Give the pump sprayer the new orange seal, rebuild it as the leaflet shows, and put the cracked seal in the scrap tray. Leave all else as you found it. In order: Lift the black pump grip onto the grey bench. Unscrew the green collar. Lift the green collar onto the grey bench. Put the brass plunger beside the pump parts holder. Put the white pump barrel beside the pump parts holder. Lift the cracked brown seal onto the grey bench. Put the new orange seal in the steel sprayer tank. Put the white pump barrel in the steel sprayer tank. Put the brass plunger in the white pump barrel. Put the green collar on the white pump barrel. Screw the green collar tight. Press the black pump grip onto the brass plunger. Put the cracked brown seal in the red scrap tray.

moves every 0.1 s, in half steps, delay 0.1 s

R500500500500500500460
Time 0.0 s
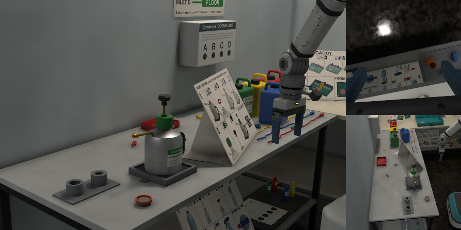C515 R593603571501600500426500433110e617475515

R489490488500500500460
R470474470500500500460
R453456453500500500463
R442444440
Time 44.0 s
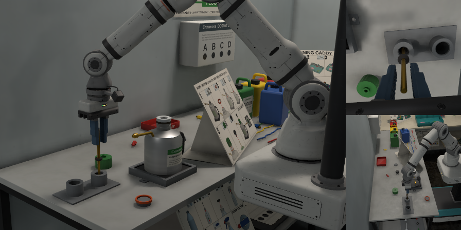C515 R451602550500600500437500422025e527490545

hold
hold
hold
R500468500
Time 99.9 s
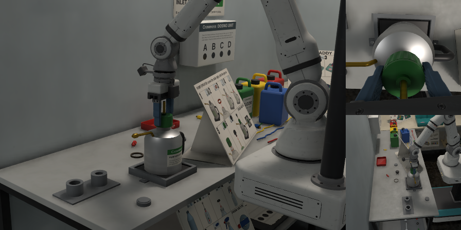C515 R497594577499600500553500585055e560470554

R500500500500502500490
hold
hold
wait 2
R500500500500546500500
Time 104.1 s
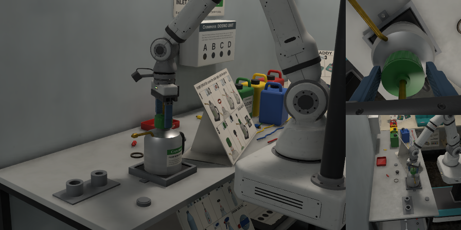C515 R497595577500600499454500589066e559471554

R500500500500392500500
R501500498500392500500
R500498500500394500500
R500498500500394500500
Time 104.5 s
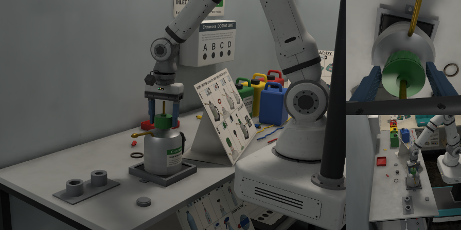C515 R497595577500600500404500528066e559471554

R499498502500402500460
R502500501500438500460
R502500501500478500460
R500500500500496500460
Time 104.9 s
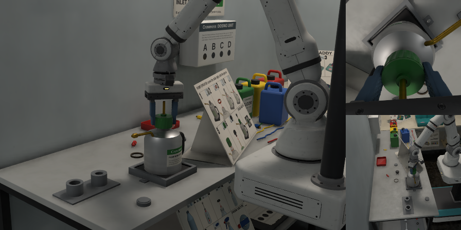C515 R497595577500600500404500472055e559471554

R500500500500500500490
R500500500500502500490
R500500500500502500490
hold
hold
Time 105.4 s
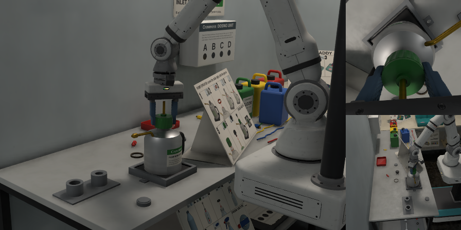C515 R497595577500600500404500472054e559471554

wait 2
R501500498500540500500
R501500498500582500500
R501500498500598500500
R500500500500598500500
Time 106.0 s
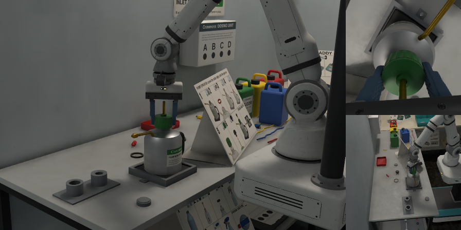C515 R497595577500600500401500511054e559471554

R498500499499598502500
R498502499499598502500
R498502499499598502500
R498502499499596502500
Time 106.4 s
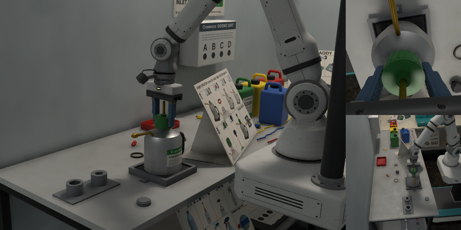C515 R497595577500600500433500575054e559471554

R497502501499588502500
R499502502499574502500
R499502502499548502500
R499500502500522500490
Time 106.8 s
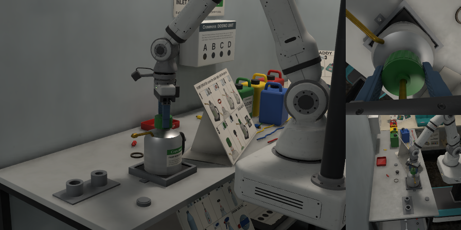C515 R497595577499600499483500599056e559471554

R499500502500508500490
R498500503500504500490
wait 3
R499500502500504500518
hold
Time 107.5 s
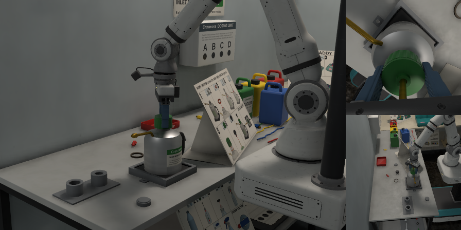C515 R497595577499600499487501599055e559471554

hold
hold
R500500500
hold
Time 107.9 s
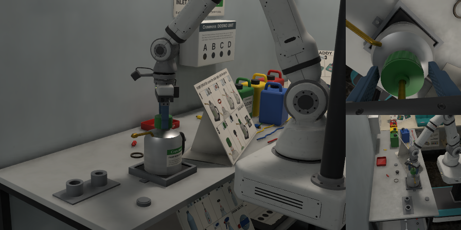C515 R497595577499600499489500599073e559471555

hold
hold
R502470501500496500500
R502440501500488500500
R502416501502470501500
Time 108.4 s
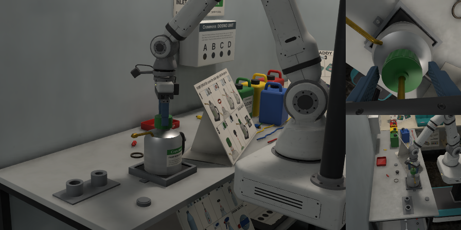C515 R497591578499600499486501599073e560470554

R499406502500450500500
R495414511500436500500
R493434524500430500485
R488476543500428500500
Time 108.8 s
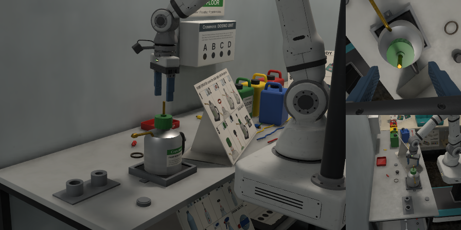C515 R497572579499600500449500586073e571466550

R486516556500426500500
R487552564501426498500
R491570566501426498500
R494578569500426500500
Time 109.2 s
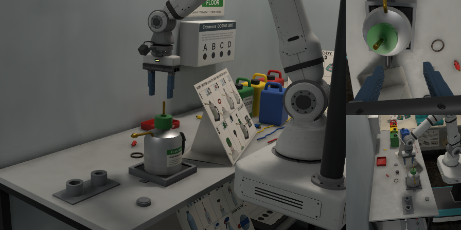C515 R494578591500600499412500547058e566468555

R495580570500426500500
R498576567502426501500
R497574564502426501500
R500578563502426501500
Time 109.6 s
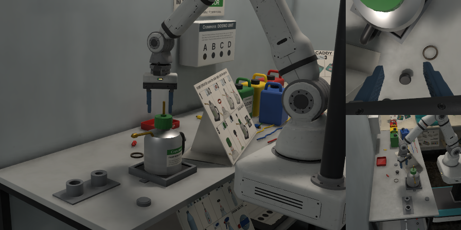C515 R493595606500600499400500493058e555475566

R501582566502426501500
R502578567500426500500
R501574566500430500500
R501568562502444501500
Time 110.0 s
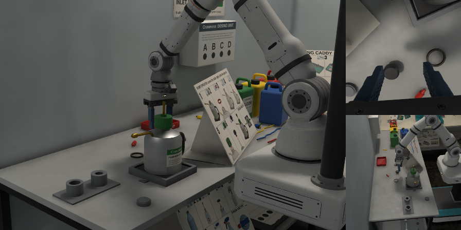C515 R494612620501600499419500441058e546485579

R502560553502458501500
R503542541502476501500
R504528529
R503514514
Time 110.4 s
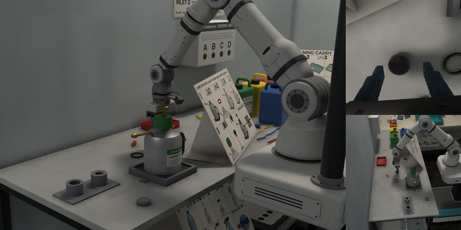C515 R494624631500600499437500422058e541495590

hold
hold
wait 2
R499506502
R501516503
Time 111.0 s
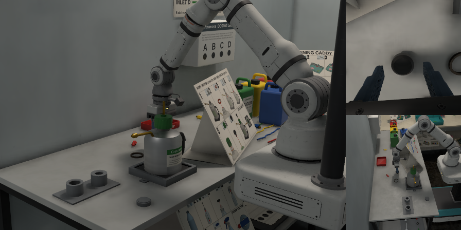C515 R494625632500600500437500422058e540496591

R501528503
R501532503
R502532501
R499526502
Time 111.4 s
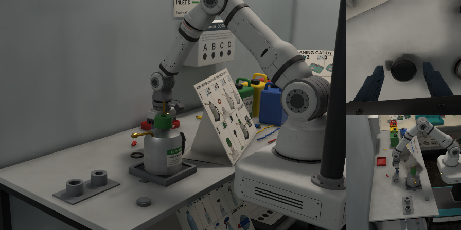C515 R495631632500600499437500422058e538499593

R500516500
hold
hold
R500498500500500500460
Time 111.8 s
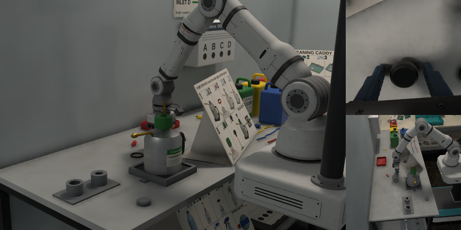C515 R494634632500600500437500422058e537502594

R500498500500500500460
R500498500500500500460
R500500500500500500460
R500500500500500500460
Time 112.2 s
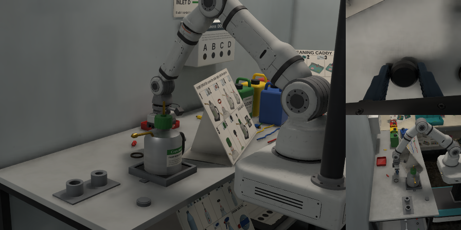C515 R494634632500600500437500422038e537501594

hold
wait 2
R498472499
R496442495
R484420481
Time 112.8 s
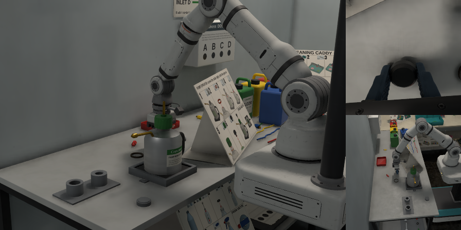C515 R494632632500600500437500422036e538500594

R471414468
R466414457
R470418448
R475422441
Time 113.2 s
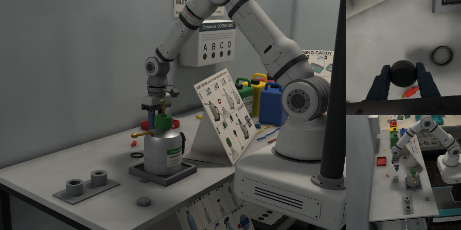C515 R488611625500600500437500422036e543488582

R478424436
R485422434
R492420431
R501422428
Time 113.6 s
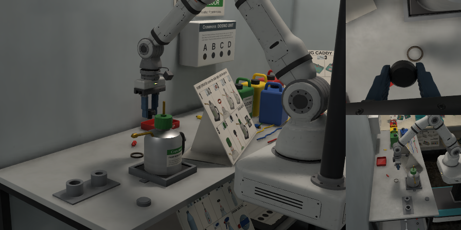C515 R484597613500600500437500423036e547481573

R508424425
R517428422
R527430419
R537438419
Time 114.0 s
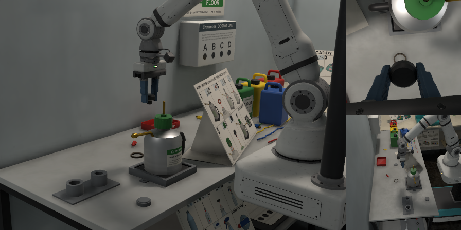C515 R486580597500600500437500422036e557473561

R542450422
R542470432
R539488447
R525508471
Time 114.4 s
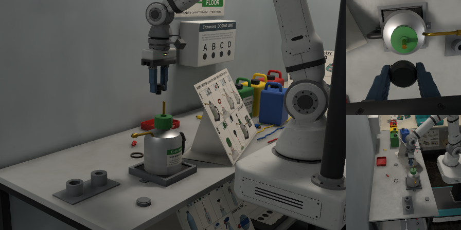C515 R494569580500600500437500422036e571466551

R511522491
R503518499
hold
hold
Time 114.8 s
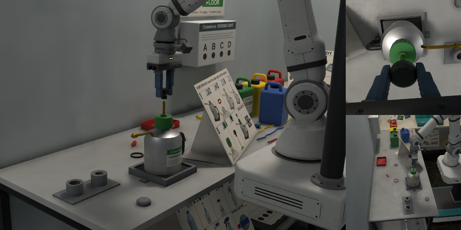C515 R497572576500600499437500422036e573466549

R500500500
R499502502
R498506503
R498512506
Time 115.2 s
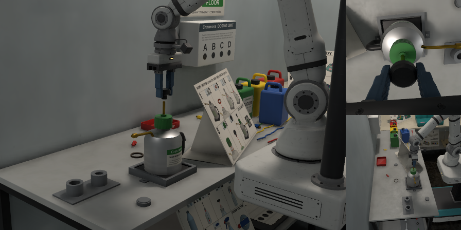C515 R497572576500600500437500422036e573466549

R497520505
R500524500
R501524498
R498524499
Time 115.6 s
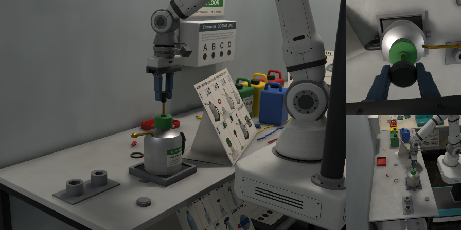C515 R497575577500600499437500423036e571466550

R500512500
R500508500
R499494502
R499478502
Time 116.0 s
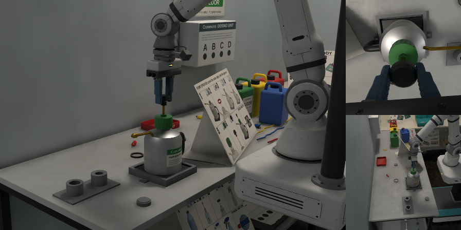C515 R497577577500600500437500422036e569467551

R497464501
R497462501
R497470501
R499478502
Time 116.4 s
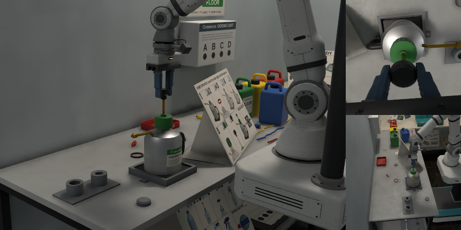C515 R497572577501600499437500422036e572466550

hold
hold
hold
R499518502
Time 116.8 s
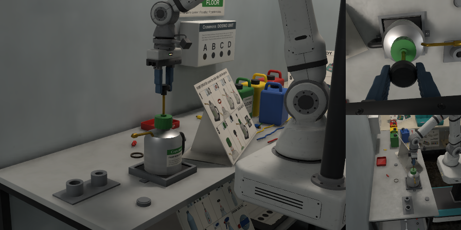C515 R497569577501600499437500422036e573466549

R499538502
R499542502
R501532503
R501518503
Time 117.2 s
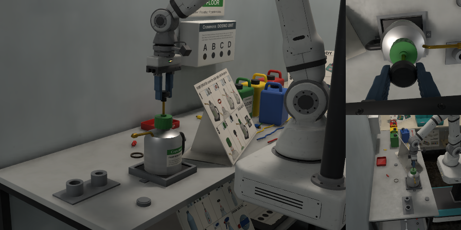C515 R497575577501600499437500422036e571466550

hold
hold
R499502502501500498530
hold
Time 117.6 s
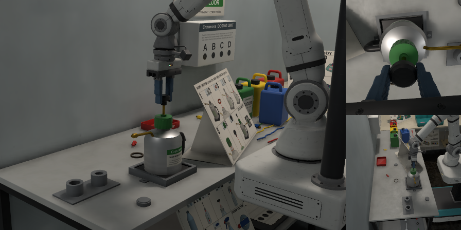C515 R497577577501600499437500423036e570467551

hold
hold
hold
hold
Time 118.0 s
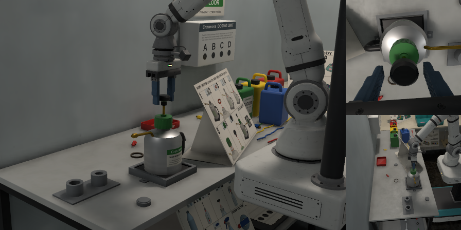C515 R497578577501600500437500423062e569467551

hold
hold
R501472498500498500500
R500446500500496500500
R494438505501492503500
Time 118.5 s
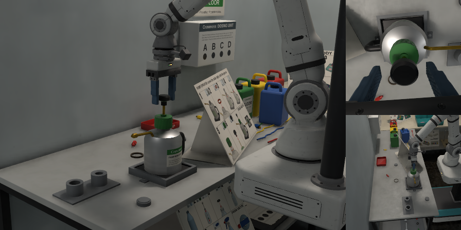C515 R497576577501600500437501422066e570467550

R484452516500486500500
R469488534500484500500
R456528550500482500500
R450556558500482500500
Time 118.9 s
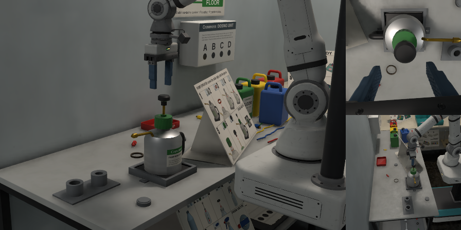C515 R494566581500600500444500417066e571466551

R452570559500482500500
R459576556500482500500
R465580554502482501500
R469584552502482501500
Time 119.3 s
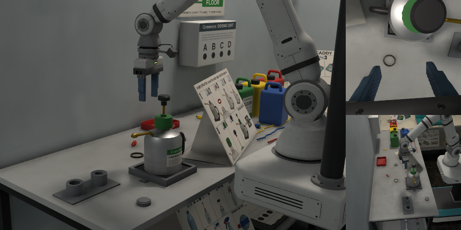C515 R484580593501600499456500410066e555473560

R473588549502482501500
R476594545500482500500
R480598542500482500500
R483600539502482501500
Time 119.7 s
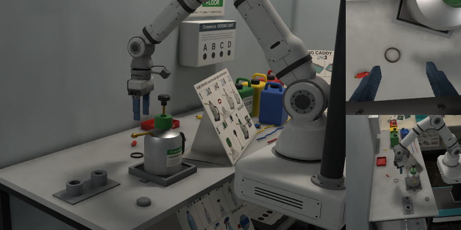C515 R478600604501600500469500405066e542483570

R486600534502484501500
R491592528502486501500
R494582523502488501500
R494562515
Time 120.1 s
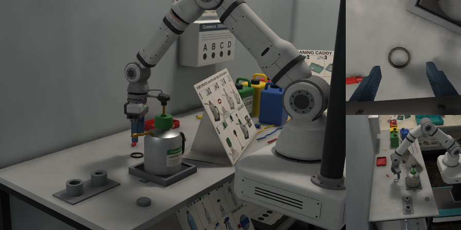C515 R475621612501600500481500402066e531496579

R496542509
R499520504
hold
hold
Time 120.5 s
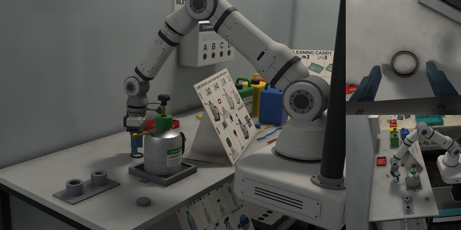C515 R474631614501600500484501401066e527503582

hold
R499506497
R498516496
R497522498
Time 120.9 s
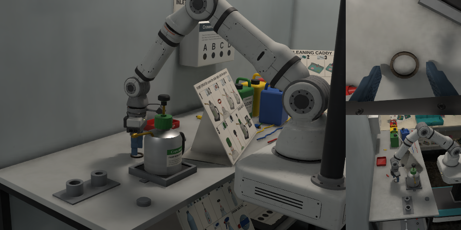C515 R474632614501600501484501401066e527503582

R497520501499498502500
R500512500
R501504498500500500500
hold
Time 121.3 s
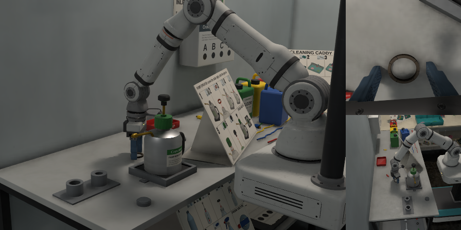C515 R473636614500600500485500401066e525506583

R500498500500500500460
R502498501500500500460
R500500500500500500460
R500500500500500500460
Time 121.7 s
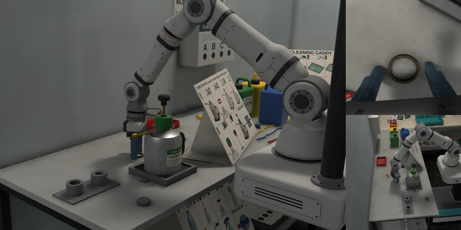C515 R474635614501600500484500401058e525506583

R500500500500500500460
R500500500500500500460
R500500500500500500490
R500500500500500500490
R501498498500500500490
hold
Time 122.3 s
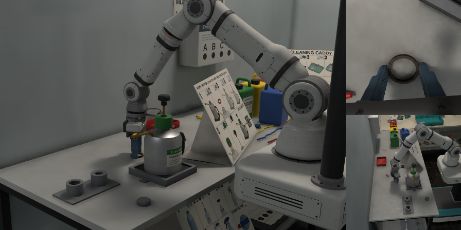C515 R473636614501600500485500401045e525506583

hold
hold
hold
R502474508500502500500
R502448521
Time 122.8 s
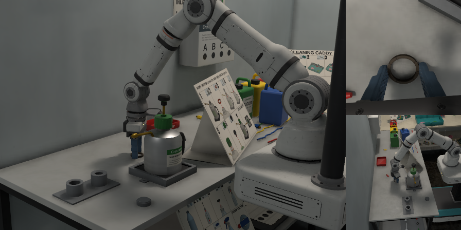C515 R474635614501600500484500401045e525506583

R507442549500504500500
R515452576500506500500
R518468593500506500500
R522482598500506500500
